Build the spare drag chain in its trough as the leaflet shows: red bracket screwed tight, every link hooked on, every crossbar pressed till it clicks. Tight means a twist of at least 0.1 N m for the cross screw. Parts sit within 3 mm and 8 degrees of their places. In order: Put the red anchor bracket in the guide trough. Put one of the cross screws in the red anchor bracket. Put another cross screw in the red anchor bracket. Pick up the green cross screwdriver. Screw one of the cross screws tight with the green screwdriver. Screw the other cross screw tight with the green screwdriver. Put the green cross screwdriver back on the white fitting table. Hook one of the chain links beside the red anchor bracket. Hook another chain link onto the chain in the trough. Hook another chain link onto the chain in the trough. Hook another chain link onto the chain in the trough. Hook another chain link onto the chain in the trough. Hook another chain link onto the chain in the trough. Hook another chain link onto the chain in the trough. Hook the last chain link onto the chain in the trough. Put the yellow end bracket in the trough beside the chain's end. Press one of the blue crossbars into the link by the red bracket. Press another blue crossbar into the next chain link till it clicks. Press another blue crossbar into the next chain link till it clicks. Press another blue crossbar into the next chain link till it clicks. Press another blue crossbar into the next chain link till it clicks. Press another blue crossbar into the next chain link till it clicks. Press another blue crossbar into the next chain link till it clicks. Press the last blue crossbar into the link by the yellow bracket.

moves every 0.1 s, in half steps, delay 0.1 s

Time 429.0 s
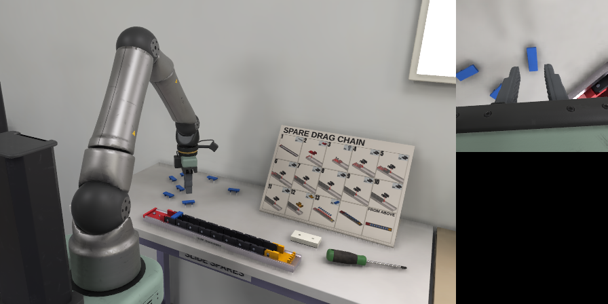C518 R469635551500600500522500402034e447514489

hold
hold
R500500500
hold
R500502500500500500503
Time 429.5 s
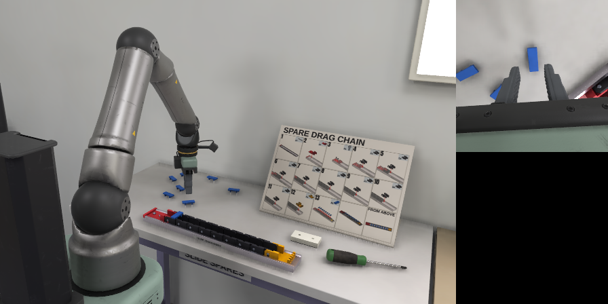C518 R469635551500600500522500403034e447514490

R500508500
R500514500500500500490
R501524498
R502530497
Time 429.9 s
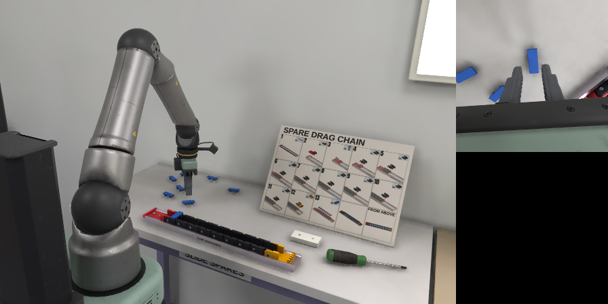C518 R470639551500600500522500403027e448515491

R501534498
R501530503
R500524500
R498514499
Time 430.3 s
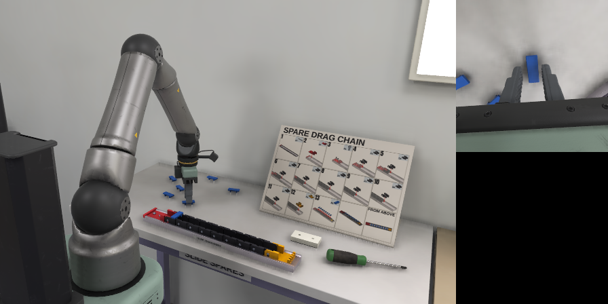C518 R470644551500600500522500403027e449519495

R499508497
R501506498
hold
R501502498
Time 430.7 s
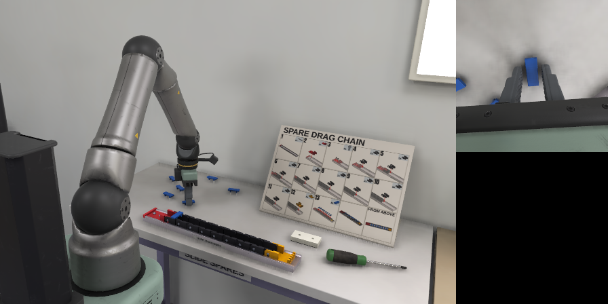C518 R470646550500600500522500402027e449519495

hold
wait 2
R500500500500500500474
hold
hold
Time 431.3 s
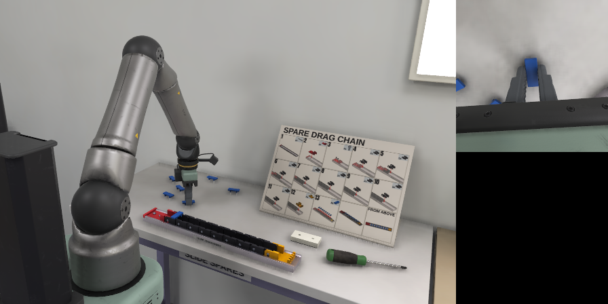C518 R470646550500600500522500402015e449519495

hold
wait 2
R499486497
R498470495500498500500
R501454482500490500500
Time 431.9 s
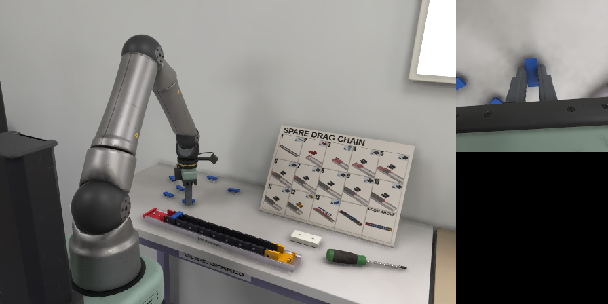C518 R470643550500600500523500403015e448517493

R504446468500482500500
R506454457500474500500
R509468452500468500500
R506482453500466500500
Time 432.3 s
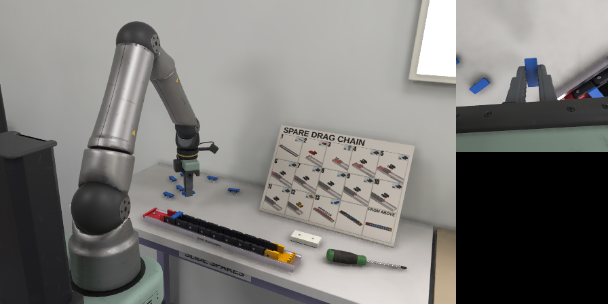C518 R471633540501600501544501410015e449509482

R504488452500468500500
R503494454498468499500
R504496452498468499500
R503498449499468502500
